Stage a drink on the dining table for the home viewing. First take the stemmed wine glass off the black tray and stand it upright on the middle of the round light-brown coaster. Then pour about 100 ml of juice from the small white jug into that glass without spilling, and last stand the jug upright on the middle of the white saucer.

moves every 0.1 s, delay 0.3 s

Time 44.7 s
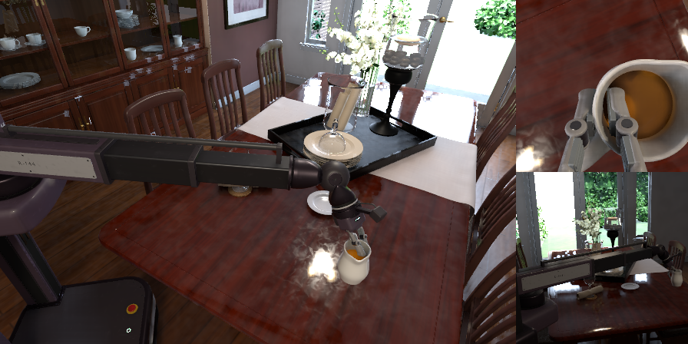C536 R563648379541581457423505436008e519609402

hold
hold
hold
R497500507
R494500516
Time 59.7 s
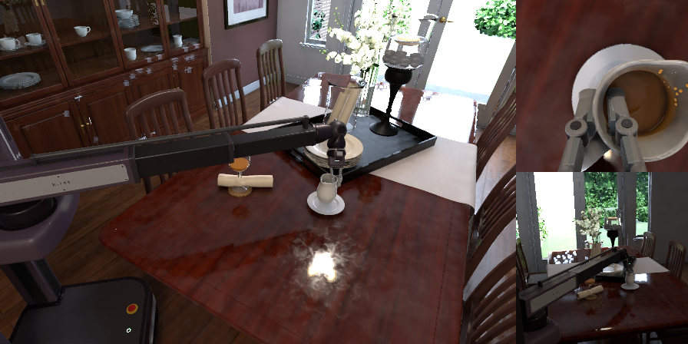C536 R571679480500583444400505507007e548639500

hold
R500501500500500501500
hold
hold
R500500500
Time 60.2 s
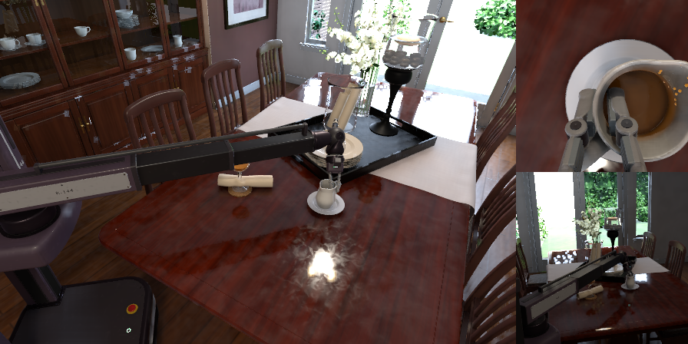C536 R571685480500582443400505507007e548645501

hold
hold
hold
R500500500500500500522
hold
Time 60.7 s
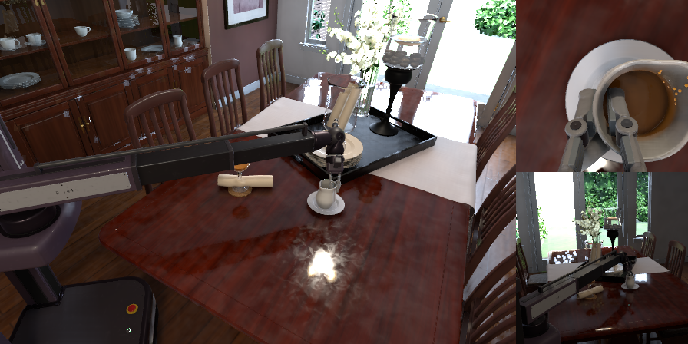C536 R571685480500582443400505507007e548645501

hold
hold
hold
hold
R500498500499500500500
